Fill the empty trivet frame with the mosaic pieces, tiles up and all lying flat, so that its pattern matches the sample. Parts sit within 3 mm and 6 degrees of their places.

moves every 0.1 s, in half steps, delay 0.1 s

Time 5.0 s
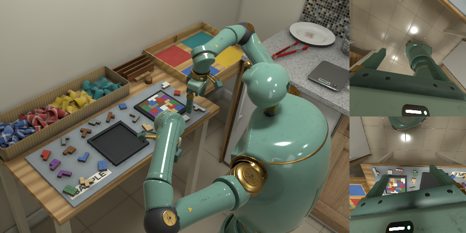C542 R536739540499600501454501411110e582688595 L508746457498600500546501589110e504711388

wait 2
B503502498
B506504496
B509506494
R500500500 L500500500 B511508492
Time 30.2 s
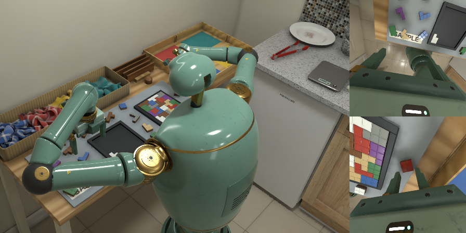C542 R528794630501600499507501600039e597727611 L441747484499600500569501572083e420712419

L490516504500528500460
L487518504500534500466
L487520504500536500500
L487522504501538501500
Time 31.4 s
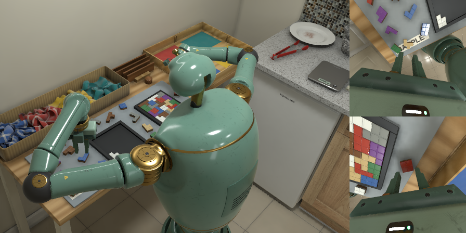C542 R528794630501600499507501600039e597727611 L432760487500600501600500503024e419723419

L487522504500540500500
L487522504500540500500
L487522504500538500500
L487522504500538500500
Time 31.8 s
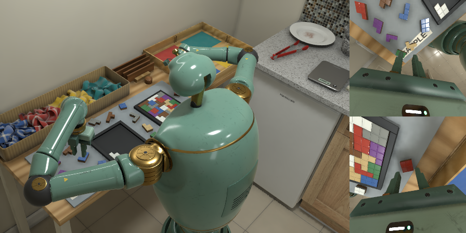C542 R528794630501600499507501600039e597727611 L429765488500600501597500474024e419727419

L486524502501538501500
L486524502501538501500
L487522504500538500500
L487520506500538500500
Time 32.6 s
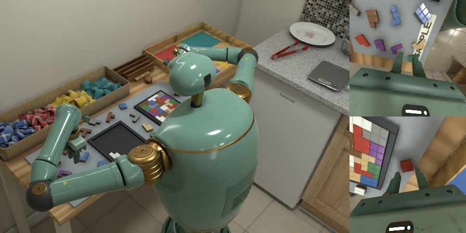C542 R528794630501600499507501600039e597727611 L423774490501600501571500429024e419734420

L487520504500540500500
L487520504500540500500
L486520502500538500500
L486522502501538501500
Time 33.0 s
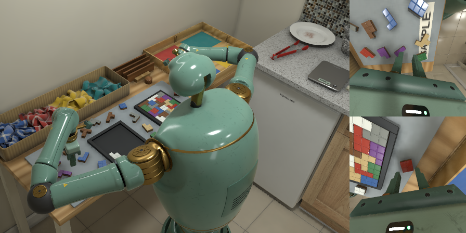C542 R528794630501600499507501600039e597727611 L420779491501600501544501410024e419738420

L489522502501538501500
L489522502499538501500
L487522504499538501500
L486520505500538500500
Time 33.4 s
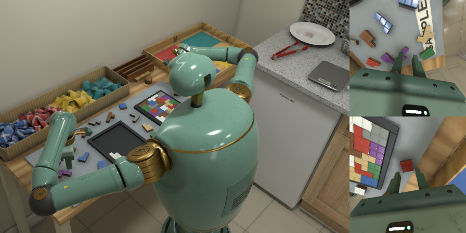C542 R528794630501600499507501600039e597727611 L418783492501600501522501402024e420741420

L486516505501538501500
L489514502501536501500
L490514501500532500500
L491514502500524500500
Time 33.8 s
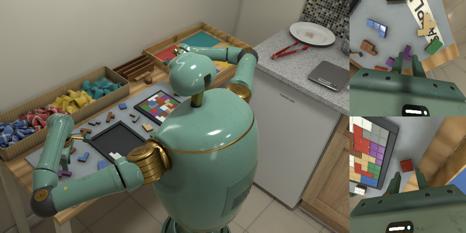C542 R528794630501600499507501600039e597727611 L415788493501600501491501400024e420744422

L494518503500516500500
L497518500500508500500
L500514500
L501508499
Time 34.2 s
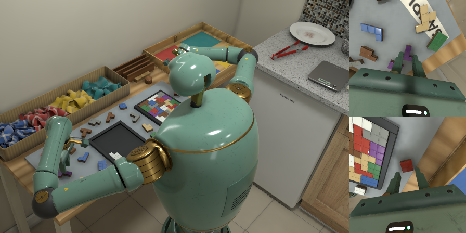C542 R528794630501600499507501600039e597727611 L413791494502600500481500402024e420746422

L501504499501500501500
L501502499
hold
hold
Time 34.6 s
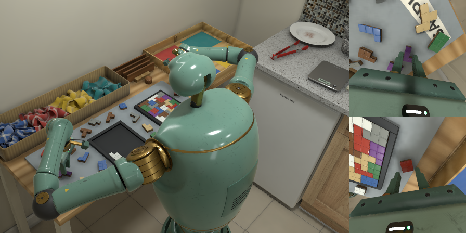C542 R528794630501600499507501600039e597727611 L414792494501600501481501402024e421747422

L500506500e503512503
L501514501
L503518500
L501518499
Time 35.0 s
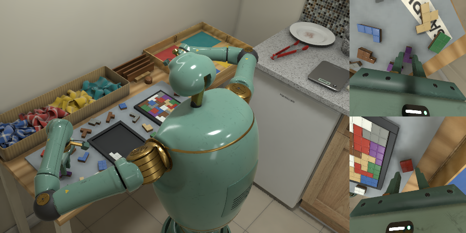C542 R528794630501600499507501600039e597727611 L414794494501600501481501402024e421749422

L501514499
L501510499
L500504500
hold
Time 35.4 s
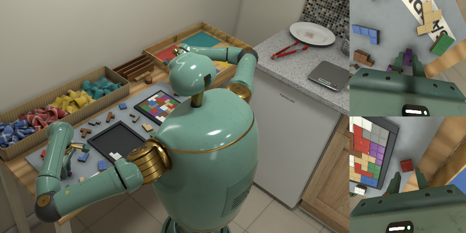C542 R528794630501600499507501600039e597727611 L414797494501600501481501402024e422751422

hold
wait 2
L501498499500500500497
L501498499500500500497
L500500500500500500497
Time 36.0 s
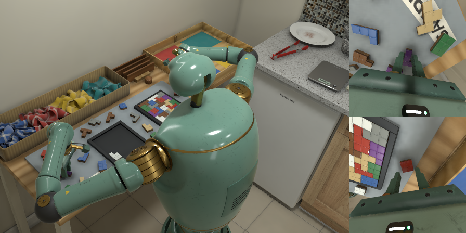C542 R528794630501600499507501600039e597727611 L414797494501600501481501402021e422750422

L500500500
L500500500500500500497
L501498499
L501498499500500500497
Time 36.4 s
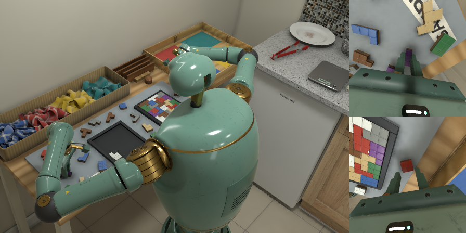C542 R528794630501600499507501600039e597727611 L414797494501600501481501402015e422751422

hold
L500500500500500500497
L500500500500500500497
L500498500500500500497
L501498499500500500497
L501500499500500500497
L501500499500500500497
L500498500500500500497
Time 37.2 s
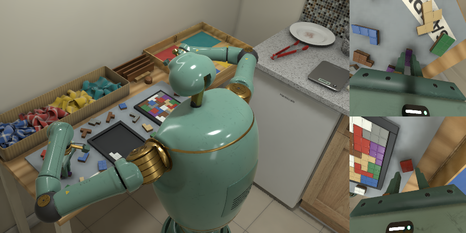C542 R528794630501600499507501600039e597727611 L414797494501600501481501402015e422750422

L500496500500500500497
L500488500500500500497
L500480500500500500497
L500472500500500500497
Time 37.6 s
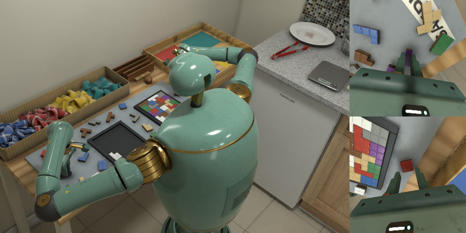C542 R528794630501600499507501600039e597727611 L414796494501600500481501402015e422750422

L504472502500498500497
L505472503500492500497
L509474508500482500497
L512478511500474500497
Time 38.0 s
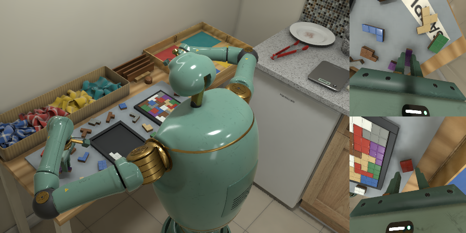C542 R528794630501600499507501600039e597727611 L414790494501600501485501401015e420747422

L516484515500470500500
L519490515500466500500
L520492517500462500500
L519496515501462499500
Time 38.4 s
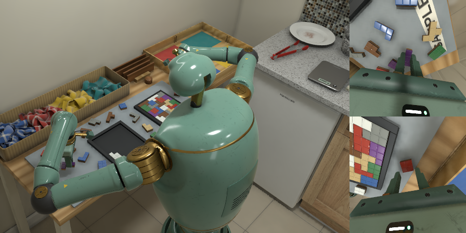C542 R528794630501600499507501600039e597727611 L418787497501600501508501400015e419745425

L518498517501462499500
L518498517500462500500
L518498517500462500500
L518498517500462500500
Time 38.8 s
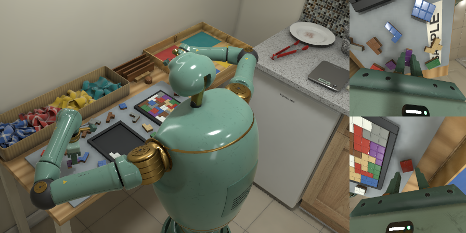C542 R528794630501600499507500600039e597727611 L421787501501600501535501407015e418744429

L519500515500462500500
L519500515500462500500
L518498517500462500500
L516498518500462500500
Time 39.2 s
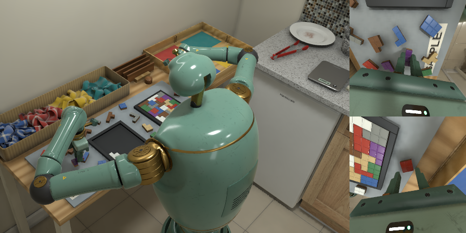C542 R528794630501600499507500600039e597727611 L425787504500600501560501420015e417743432

L518500517500462500500
L518500517501462499500
L519498515501462499500
L518498517500460500500
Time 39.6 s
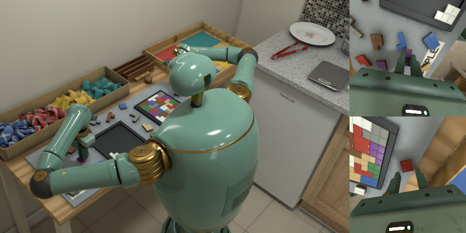C542 R528794630501600499507500600039e597727611 L429787507500600502580501440015e416742437

L518500517500462500500
L519500518500462500500
L518498517500462500500e499500523
L518498517500462500500
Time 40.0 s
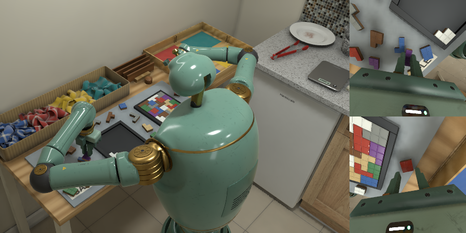C542 R528794630501600499507500600039e597727611 L433787511500600501595501468015e415740442

L518500517500462500500
L518500517500462500500
L518500517500462500500
L519500515501462499500
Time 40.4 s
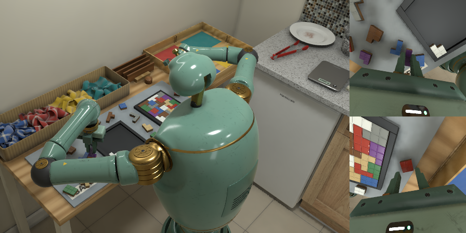C542 R528794630501600499507501600039e597727611 L436787514499600501600501492015e414739446

L519500515501462499500
L518498517500462500500
L519498518500462500500
L518498517500462500500
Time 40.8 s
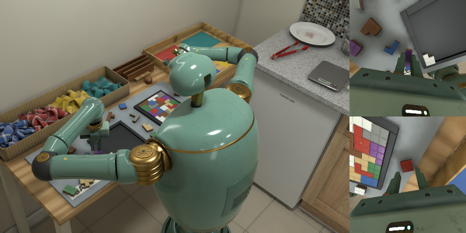C542 R528794630501600499507500600039e597727611 L440787517499600501598501520015e414737451

L519498515500462500500
L519498515500462500500
L519498518500462500500
L519500518500462500500
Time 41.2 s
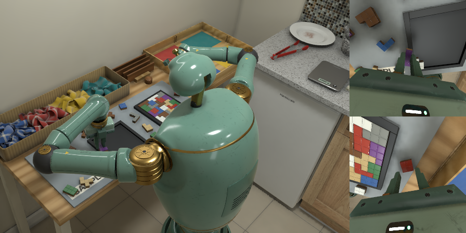C542 R528794630501600499507500600039e597727611 L445787521499600500587501549015e414734457

L518502517500464500500e502502520
L516506512501466499500e503504519
L515510511501472499500
L511510509501478501500
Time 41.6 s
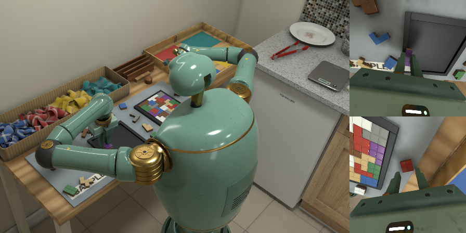C542 R528794630501600499507501600039e597727611 L448788524499600500574501567015e415734460

L508510506500486500500
L503510503500494500500
L500510500500500500497
L500508497500500500497
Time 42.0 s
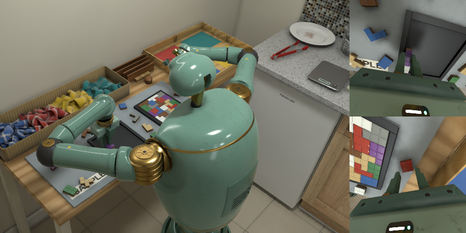C542 R528794630501600499507501600039e597727611 L449791526499600500568501574015e415735463

L500504497500500500497
L501500499500500500497
L500500500500500500497
L500500500500500500497
L500498500501500501497
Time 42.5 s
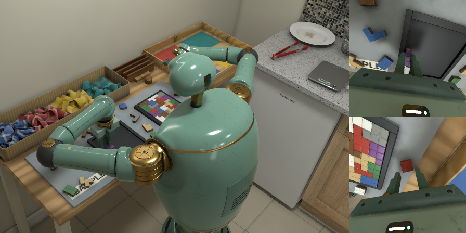C542 R528794630501600499507501600039e597727611 L449792525499600500568501574015e415736462

L501498499501500501497
L501498499500500500497
L500500497500500500497
hold
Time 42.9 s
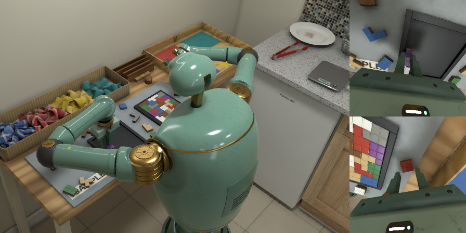C542 R528794630501600499507501600039e597727611 L450792525498600500568501574015e415736462

L500498500500500500497
L500500500500500500497
L497506500500500500497
L497510497
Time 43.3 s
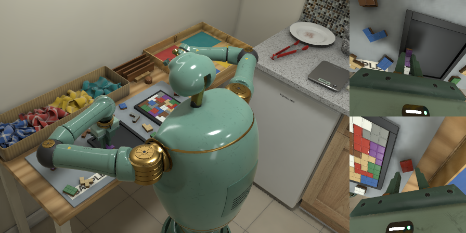C542 R528794630501600499507501600039e597727611 L449792525498600500568501574015e415736462

L499510499
L499510499
L499510499
L500508497
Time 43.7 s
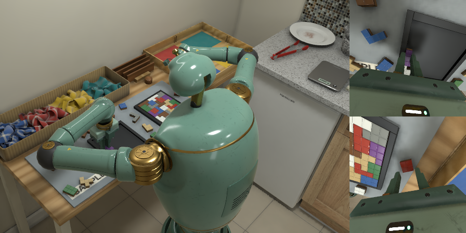C542 R528794630501600499507501600039e597727611 L449795525498600500568501574015e415738462

L500506497
hold
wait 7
L501500499
L501502499
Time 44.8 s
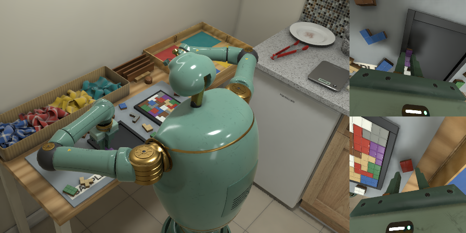C542 R528794630501600499507501600039e597727611 L449795525498600500568501574015e415738461

hold
L500502500
hold
hold
hold
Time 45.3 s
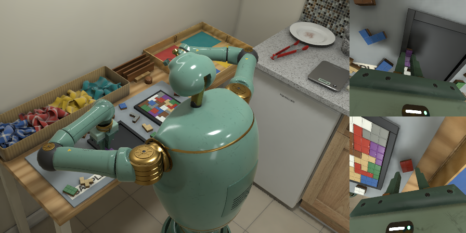C542 R528794630501600499507501600039e597727611 L449796525498600500568501574015e415738461

hold
L500500497500500500514
L500500497500500500508
L500500500500500500497
hold
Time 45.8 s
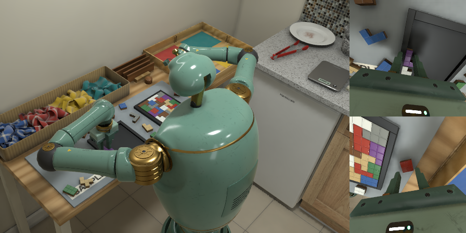C542 R528794630501600499507501600039e597727611 L448796525498600500568501574026e415738461

L501500499500500500496
hold
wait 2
L500496500
L500492500
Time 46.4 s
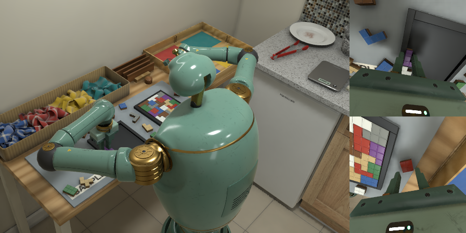C542 R528794630501600499507501600039e597727611 L449796525498600500568501574022e415738461

L500486500
L501482499
L501480499
L500482500
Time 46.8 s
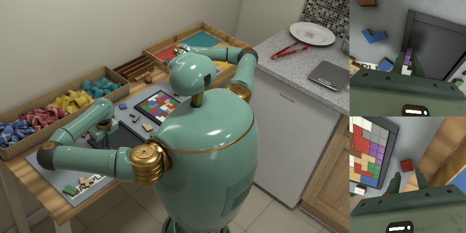C542 R528794630501600499507501600039e597727611 L449794525498600500568501574022e415737461

L500486500
hold
hold
hold
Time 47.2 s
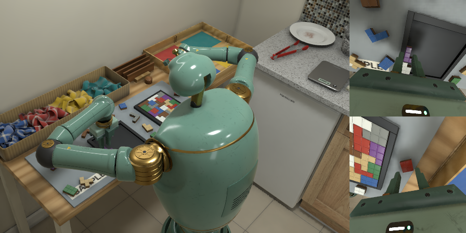C542 R528794630501600499507501600039e597727611 L449791525498600500568501574022e415735462

L499500496500506500534
L495498491500514500500
L489496488500522500500
L487496485500528500500
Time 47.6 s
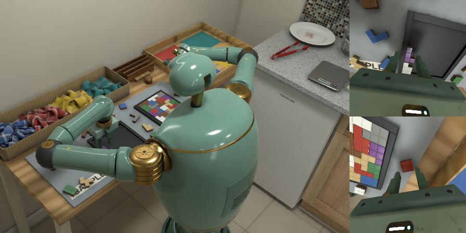C542 R528794630501600499507501600039e597727611 L448791524499600500571501570057e415735461

L485496484500534500500
L484496482500536500500e499514474
L483496481500538500500
L483498481500538500500
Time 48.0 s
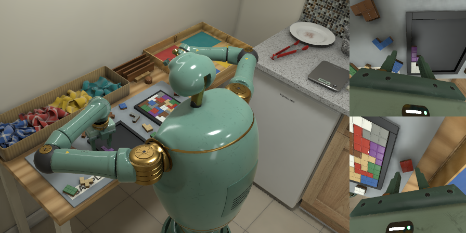C542 R528794630501600499507501600039e597727611 L445790521499600501585501552056e414737456

L481496479500538500500
L481496479500538500500
L481496479500538500500
L481496482499538501500
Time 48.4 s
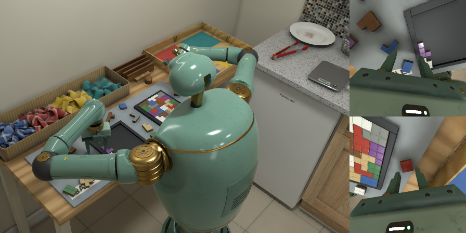C542 R528794630501600499507501600039e597727611 L440790516499600501597500523056e414739449

L481496482499538501500
L483494481500538500500
L481494479500538500500
L483496481500538500500
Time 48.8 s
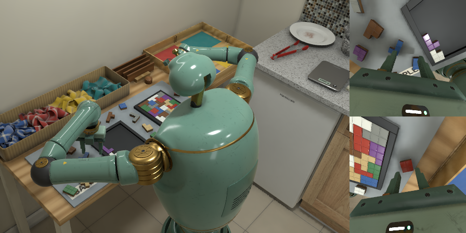C542 R528794630501600499507501600039e597727611 L436789513499600501600501499056e414739445

L483496481500538500500
L483496481500538500500
L481496479500538500500
L481496479500538500500
